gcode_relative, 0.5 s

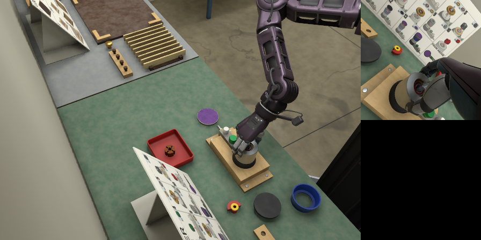R 446 -189 100, -1 0 -100, 100 8 -1, 57, tips 13 5 105, 20 75 105, 5 75 105, -8 36 49, -18 34 45. Base. Camera 871 156 861, -31 -55 -78, -87 49 0

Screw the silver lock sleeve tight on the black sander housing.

G91 G1 X2.0 Y4.0 Z0.1 A0.9 B0.1 C-32.8 S40.4
M100 (thumb) -0.6 5.9 -1.2
M100 (index) -0.2 -3.0 0.0
M100 (middle) -0.2 -3.5 -1.0
M100 (ring) 0.0 0.0 -2.1
M100 (little) 0.8 1.0 -1.1
